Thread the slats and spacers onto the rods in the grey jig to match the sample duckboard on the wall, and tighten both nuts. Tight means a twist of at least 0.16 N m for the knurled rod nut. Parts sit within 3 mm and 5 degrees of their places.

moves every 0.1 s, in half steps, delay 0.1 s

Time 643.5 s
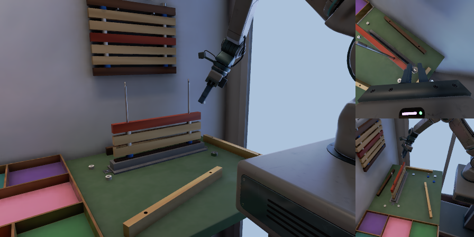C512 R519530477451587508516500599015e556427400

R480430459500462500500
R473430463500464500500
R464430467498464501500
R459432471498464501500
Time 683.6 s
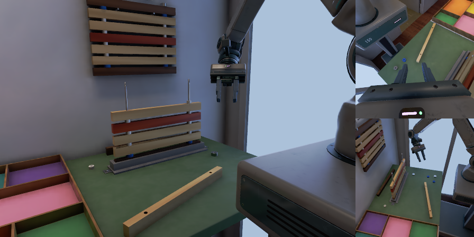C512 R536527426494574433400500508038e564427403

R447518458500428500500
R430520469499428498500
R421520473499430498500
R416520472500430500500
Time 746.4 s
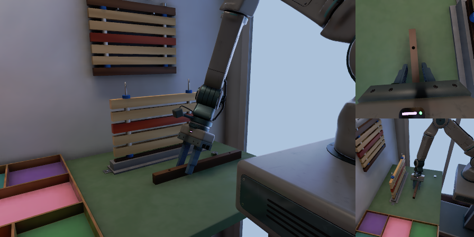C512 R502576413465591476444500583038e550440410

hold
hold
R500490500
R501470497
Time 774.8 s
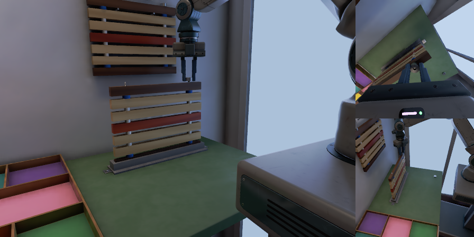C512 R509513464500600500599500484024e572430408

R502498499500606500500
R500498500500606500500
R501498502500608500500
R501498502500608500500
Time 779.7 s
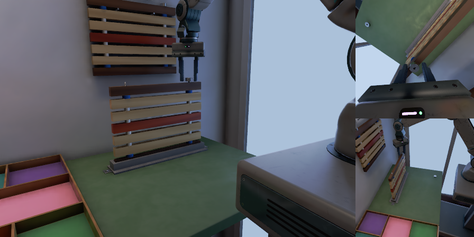C512 R508513464500600501401500490039e555424396

R499500498499394498500
R501500502500394500500
R501498502500394500500
R502500499500392500500
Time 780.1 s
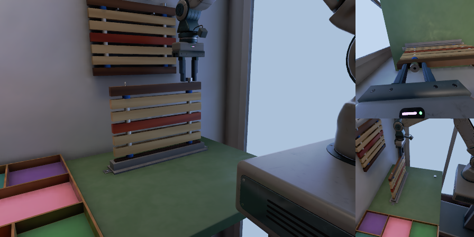C512 R508513464500600501431501428039e560425399

R502500499500392500500
R500500500500394500500
R500500500500394500500
R500500500500392500500
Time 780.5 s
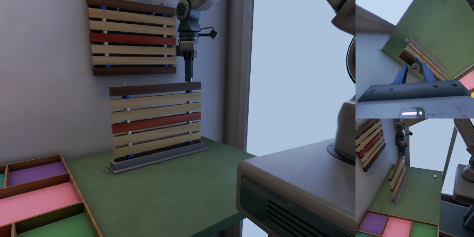C512 R509513464500600501514501401039e565426402

R500500500500392500500
R500500500499394498500
R500500500500394500500
R500500500500394500500
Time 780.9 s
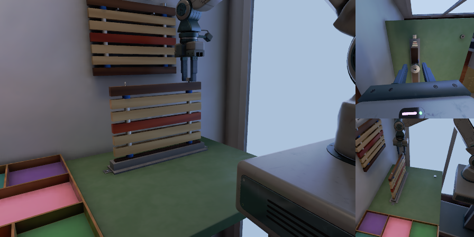C512 R509513465500600500575500434039e570429406

R502500499500392500500e526518522
R500500500500392500500
R500500500500394500500
R500498500500394500500
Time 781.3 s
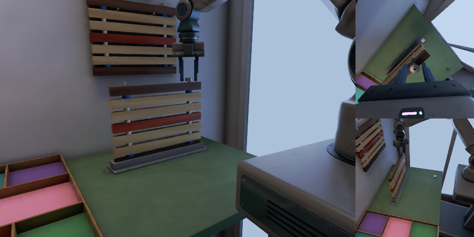C512 R509513465500600500600500510039e575432410

R500500500500394500500
R500500500500418500500
R500500500500460500500
hold
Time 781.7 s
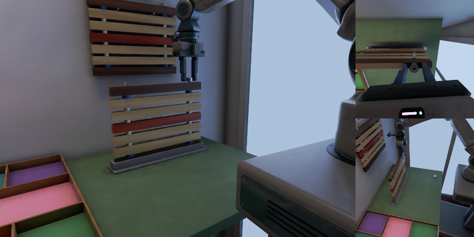C512 R509513465500600500572500570039e578435413

hold
hold
hold
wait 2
R500500500500500500462
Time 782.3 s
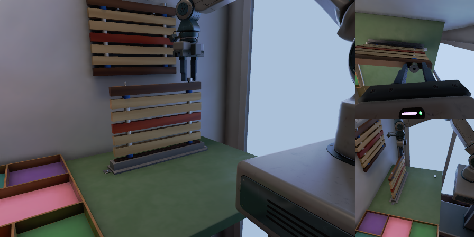C512 R509513465500600500572500570039e578435413

hold
hold
hold
R503500501500524500500
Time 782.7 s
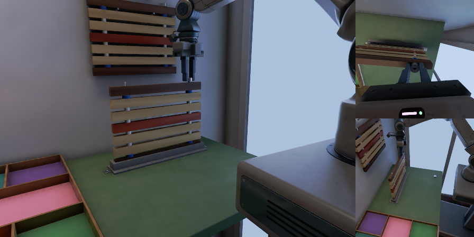C512 R508513465500600500571500570024e578435413

R501500502500566500500
R501500502500596500500
R500500500500608500500e483484485
R502500499500608500500
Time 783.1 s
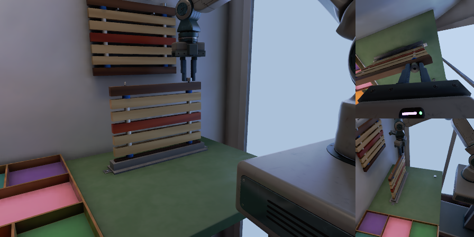C512 R509513465500600500600500504024e574432410

R500500500500606500500
R500500500500608500500
R500500500500608500500
R500500500500606500500
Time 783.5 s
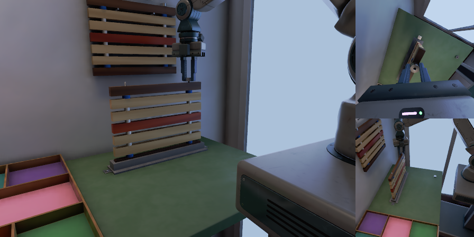C512 R509513464500600500572500431024e570429406

R500500500500606500500
R501500502500608500500
R499500503500608500500
R500500500500606500500
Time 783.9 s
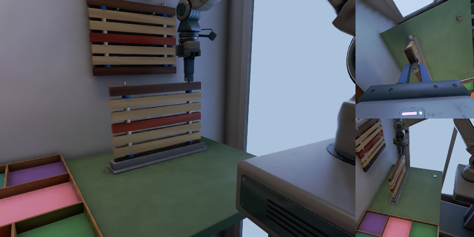C512 R509513464500600500499500400024e564426402

R500500500502606499500
R500500500502608499500
R500500500500608500500
R500500500500606500500
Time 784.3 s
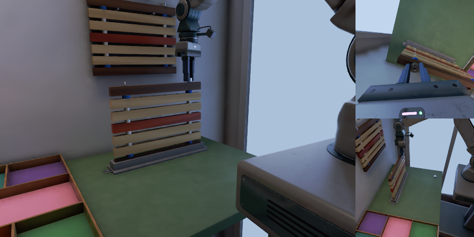C512 R508513464500600500427500431024e559425398

R502500499500606500500e485496489
R503500501500608500500
R501500502500608500500
R501500502500608500500
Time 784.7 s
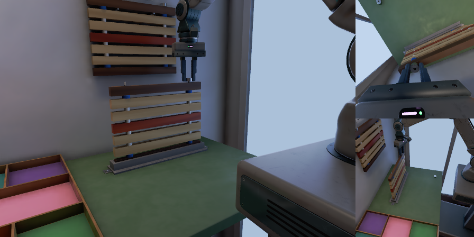C512 R508513464500600500400500505024e555424396

R503500501500606500500
R503500501500606500500
R503500501500608500500
R501500502500608500500
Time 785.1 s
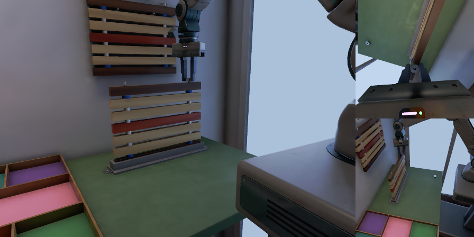C512 R508513464500600500435500576024e550424393

R501500502500608500500
R503500501502606499500
R503500501502606499500
R503498501500608500500
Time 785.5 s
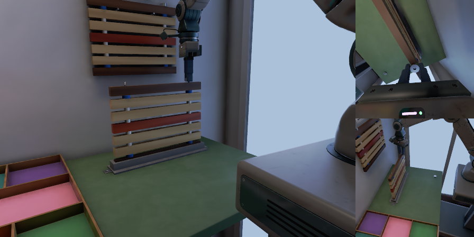C512 R508513464500600500500500600024e545424390

R503500501500608500500
R503500501500606500500
R503498501499606498500e483504489
R503498501499584498500
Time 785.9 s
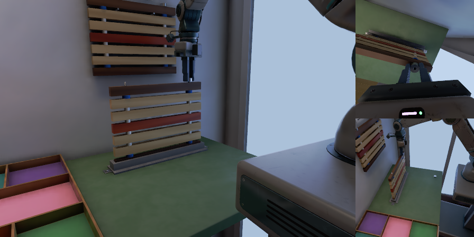C512 R508513465500600500578500563024e541425387

R503498501500540500500
R502498499500510500500
hold
R503498501
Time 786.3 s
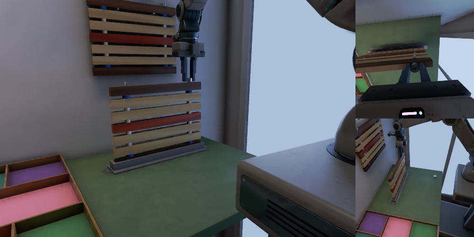C512 R509513464500600500584500555024e540425387

R503498501500500500515
hold
hold
hold
R499502498500474500500
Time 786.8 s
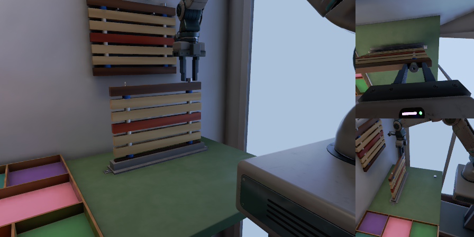C512 R509513465500600500584500555039e540425387

R500500500500432500500
R500500500500404500500
R500500500500394500500
R500500500500392500500
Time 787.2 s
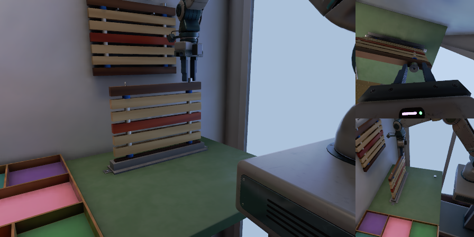C512 R509513465500600500535500594039e544425389

R500500500500392500500
R500500500500392500500
R500500500500394500500
R500498500500394500500
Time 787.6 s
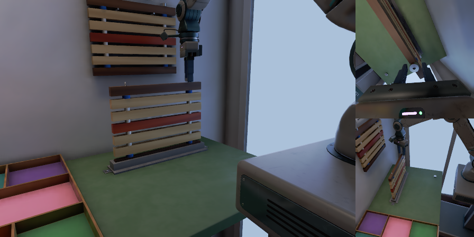C512 R509513465500600500456500590039e548424392

R500500500500394500500
R500500500500392500500
R500500500500392500500
R500500500500394500500
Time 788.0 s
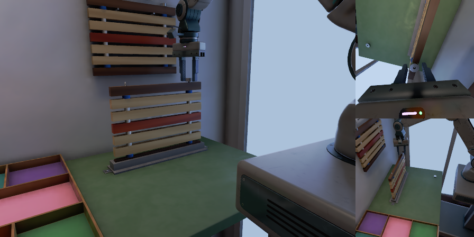C512 R508513465500600501408500539039e553424394

R500500500500394500500
R500500500499392498500e527504520
R501500497499392498500
R502500499498394501500
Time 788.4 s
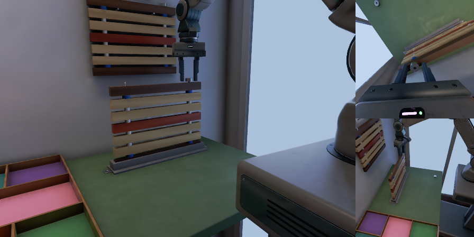C512 R509513464500600501413501451039e558424398

R500500500498394501500
R500500500500394500500
R500500500500392500500
R499500498500392500500
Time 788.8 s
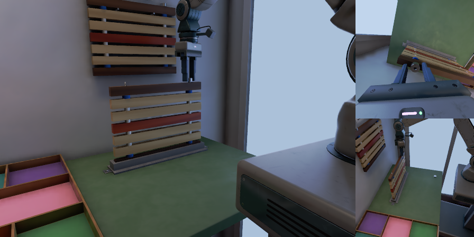C512 R509513464500600500465500406039e563426401

R500500500500394500500
R500498500500394500500
R500498500500392500500
R500500500500392500500
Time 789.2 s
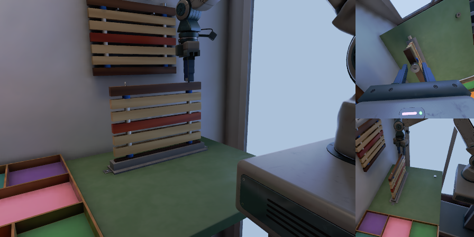C512 R509513464500600500553500415039e567427404

R500502500500394500500
R500500500500394500500
R502500499500394500500e528518521
R500500500500392500500
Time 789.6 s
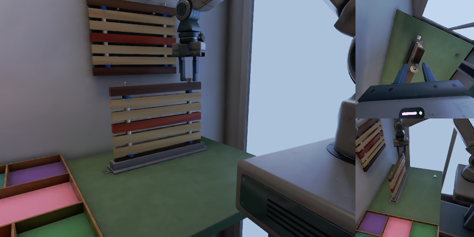C512 R509513464500600500595500470039e572430408

R500500500500392500500
R500500500500394500500
R500500500498394501500
R501500502498416501500
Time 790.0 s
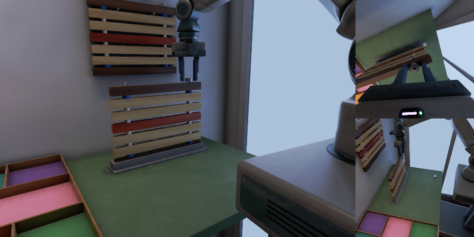C512 R509513464500600500588500548039e577434412

R501500502500460500500
hold
R499500498
hold
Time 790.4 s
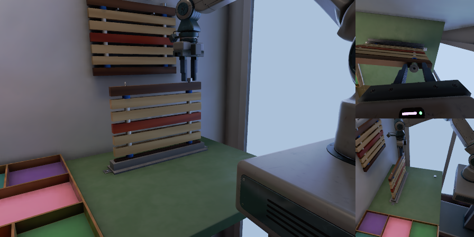C512 R509513465500600500571500570039e578435413

hold
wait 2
R500500500500500500462
hold
hold
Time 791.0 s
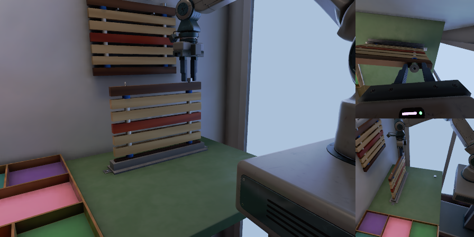C512 R508513464500600500571500570024e578435413

hold
R503500501500524500500
R503500501500568500500
R502500499500600500500
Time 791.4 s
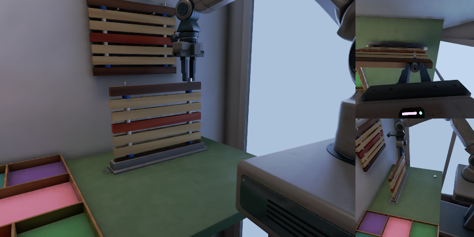C512 R509513464500600500590500543024e576434412

R500500500500610500500
R500500500500610500500
R500500500500608500500
R500500500500608500500e481488484
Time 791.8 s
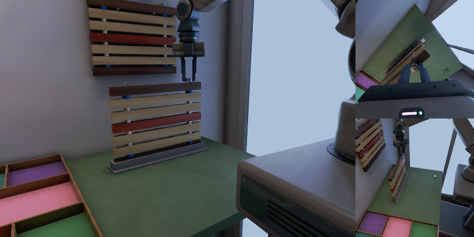C512 R509513464500600500596500473024e572430408

R500500500500608500500
R500500500500610500500
R500500500500610500500
R500500500500608500500
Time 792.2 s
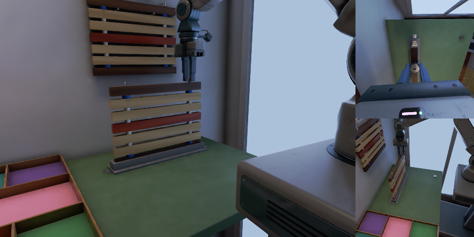C512 R509513464500600500536500407024e567427404

R501500502500608500500
R501500502500610500500
R501500502500610500500
R500500500500610500500
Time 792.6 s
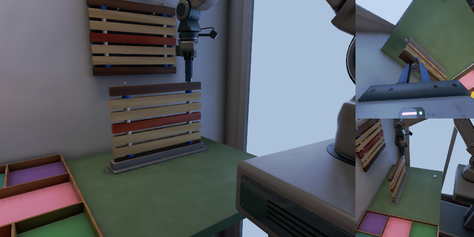C512 R509513464500600500456500410024e562425400

R500500500500608500500
R500500500500608500500e483494489
R500498500500610500500
R502498499500610500500
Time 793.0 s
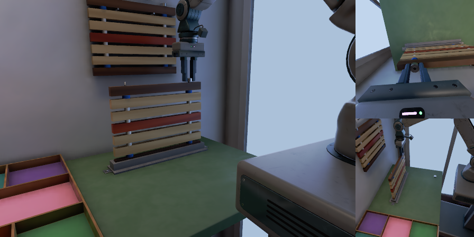C512 R508513464500600500404500472024e557424397

R502498499500608500500
R501498502500608500500
R501498502500610500500
R501498502500610500500
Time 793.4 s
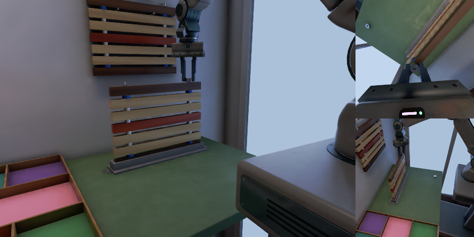C512 R508513464500600500414500551024e552424394

R503498501500610500500
R503498501500608500500
R503498501500608500500
R503498501500610500500
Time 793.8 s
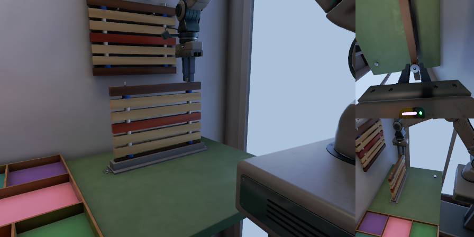C512 R508513464500600500469500595024e547424391

R503498501500610500500
R503498501500598500500
R503498501500578500500
R503498501500564500500
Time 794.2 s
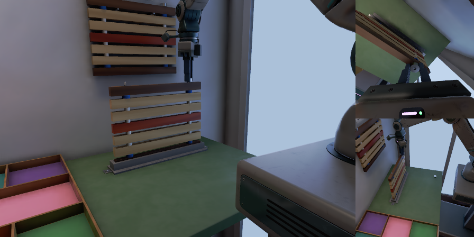C512 R508513465500600500545500589024e543425389

R503498501500560500500e494502496
R503498501500560500500
R503498501500560500500
R503498501500546500500
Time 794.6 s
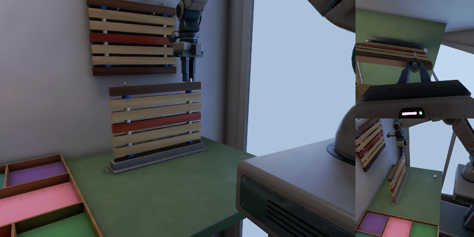C512 R508513465500600500579500561024e540425387

R503498501500522500500
hold
hold
R503498501500498500514
